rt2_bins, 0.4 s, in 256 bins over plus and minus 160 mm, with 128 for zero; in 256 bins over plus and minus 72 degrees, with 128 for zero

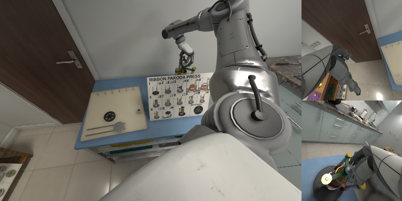R 540 -651 237, 0 -1 -100, -97 -25 0, 36, tips 14 25 134, 26 77 135, 7 77 135, -11 43 71. L 584 313 465, 0 0 -100, -100 0 0, 104, tips 9 10 133, 25 -112 135, 7 -113 135, -11 -113 131. Base. Head -35 50. Camera 120 -45 642, 52 -36 -77, -57 -82 0

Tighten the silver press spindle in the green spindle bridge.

0 128 127 128 128 127 212 166 128 128 128 128 128 128 128 128 128 128 128 128 127 128 128 128 128 128 0 128 128 128 128 128 128 128 128 128 128 128 128 128 128 128 128 128
